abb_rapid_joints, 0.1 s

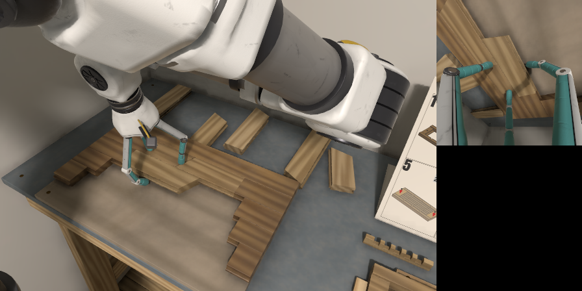R joints 40 47 -69 123 -144 93 151, 383 -152 43, 27 -12 -96, -10 98 -15, 87, tips 0 -50 199, 44 25 199, -43 25 199. Torso joints 491. Base. Camera -146 -335 563, 76 7 -65, 12 -99 3
MoveAbsJ [39.7,46.7,-69.2,123.1,-144.3,93.1,151.4], vmax, fine, tool0;
g_MoveTo 87.4;
Set_thumb [0.0,-49.8,199.0];
Set_index [44.1,25.4,199.4];
Set_middle [-43.0,24.6,199.1];
Set_torso [491.5];
Set_base [0.0,0.0,0.0];

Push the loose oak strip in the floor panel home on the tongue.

MoveAbsJ [40.9,48.9,-66.4,125.9,-139.9,95.1,152.0], vmax, fine, tool0;
Set_thumb [0.0,-50.1,199.0];
Set_index [43.6,25.3,199.3];
Set_middle [-43.4,24.8,199.1];
Set_base [0.2,0.0,0.0];
